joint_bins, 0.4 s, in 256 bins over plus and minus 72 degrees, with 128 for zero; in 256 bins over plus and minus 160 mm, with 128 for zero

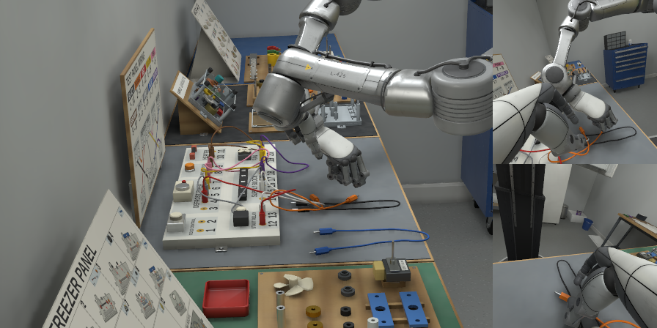R joints 92 15 -128 67 -13 60 72, 495 57 45, -17 -19 -97, -73 69 0, 12, tips 16 31 122, 18 71 124, 7 47 80, -11 44 71. L joints 55 59 -51 93 129 -70 -40, 575 181 178, -39 -28 -88, -18 96 -22, 11, tips 15 -31 134, 16 -70 135, 7 -47 80, -11 -43 72. Torso joints 801. Base. Camera 664 1783 734, 3 -94 -34, -100 -2 -5

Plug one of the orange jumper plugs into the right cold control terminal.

123 128 127 128 127 123 128 31 128 128 128 128 128 128 128 128 128 128 128 128 128 128 128 128 128 128 128 27 128 128 128 128 128 128 128 128 128 128 128 128 128 128 128 128
